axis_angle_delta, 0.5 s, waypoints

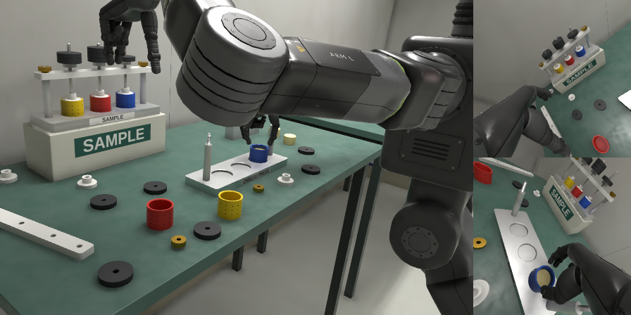R 467 -53 934, 0 0 -100, 80 60 0, 46, tips 15 16 124, 23 77 126, 6 78 126, -10 41 65, -21 39 60. L 471 389 1171, 0 0 -100, -100 0 0, 96, tips 15 12 123, 23 -106 124, 6 -106 125, -10 -40 66, -22 -39 60. Base. Camera -121 855 1272, 55 -76 -35, -78 -61 9

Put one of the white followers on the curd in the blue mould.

right position: -5.4 1.8 3.2; rotation: -0.54 0.83 0.17 0.1; gripper: 4.6; thumb: 0.0 0.1 0.0; index: 0.0 0.0 0.0; middle: 0.0 -0.1 0.0; ring: 0.0 -0.1 0.0; little: 0.0 0.0 -0.1
left position: 0.0 0.0 0.0; rotation: 0.84 -0.53 0.13 0.1; thumb: 0.0 0.0 0.0; index: 0.0 0.0 0.0; middle: 0.0 0.0 0.0; ring: 0.0 0.0 0.0; little: 0.0 0.1 0.0
base: 0.0 0.0 0.0
